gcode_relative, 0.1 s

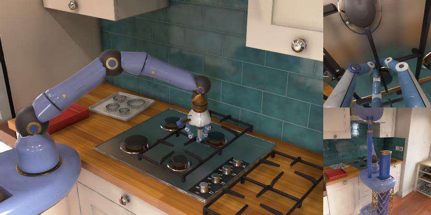R 572 -324 62, 13 13 -98, 69 70 18, 6, tips 0 -5 145, 12 6 146, -13 6 146. Base. Camera -596 -1206 882, 67 61 -42, 66 -75 -3

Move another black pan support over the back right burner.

G91 G1 X0.3 Y-0.2 Z-6.5 A-0.9 B1.0 C0.0 S28.0
